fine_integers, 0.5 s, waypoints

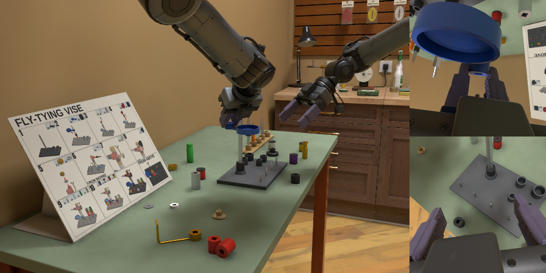R 153 -257 174, 61 46 -64, 60 -80 0, 94. L 309 -83 201, 45 -57 -69, 78 62 0, 24. Base. Camera 58 954 424, 29 -93 -24, -96 -29 -3
15325,-25651,17379,-24876,-8321,-11643,9400,30860,-8258,20067,10374,21447,-4425,2420,0,0,0

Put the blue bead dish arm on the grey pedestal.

15323,-25691,17395,-24882,-8321,-11639,9400,30710,-12737,22747,16574,18125,-7122,36,-2,15,-3
